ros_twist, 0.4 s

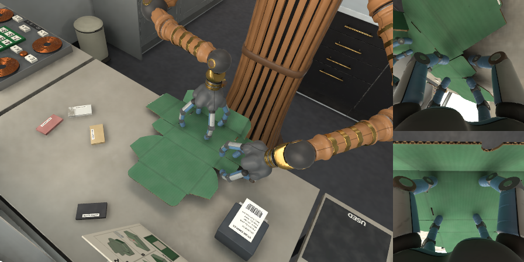R 569 -34 26, 18 1 -98, 69 71 13, 132, tips 0 -77 179, 76 -1 179, 0 74 179, -82 1 179. L 679 158 47, 0 -62 -78, -1 78 -62, 70, tips 0 45 179, 44 0 179, 0 -44 179, -44 0 179. Base. Camera 1225 289 871, -56 -29 -78, -57 82 10

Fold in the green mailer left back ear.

right_twist: {linear: {x: 0.003, y: -0.001, z: -0.008}, angular: {x: 0.00, y: 0.21, z: 0.02}}
right_gripper: {position: 0.127}
right_thumb: {thumb_x: 0.000, thumb_y: -0.007, thumb_z: 0.000}
right_index: {index_x: 0.011, index_y: -0.002, index_z: 0.001}
right_middle: {middle_x: 0.000, middle_y: 0.014, middle_z: 0.000}
right_ring: {ring_x: -0.003, ring_y: 0.000, ring_z: -0.002}
left_twist: {linear: {x: 0.005, y: -0.047, z: 0.016}, angular: {x: 0.00, y: 0.00, z: 0.00}}
left_gripper: {position: 0.069}
left_thumb: {thumb_x: 0.000, thumb_y: 0.000, thumb_z: 0.000}
left_index: {index_x: 0.000, index_y: 0.000, index_z: 0.000}
left_middle: {middle_x: 0.000, middle_y: 0.000, middle_z: 0.000}
left_ring: {ring_x: 0.000, ring_y: 0.000, ring_z: 0.000}
cmd_vel: {linear: {x: 0.000, y: 0.000}, angular: {z: 0.000}}
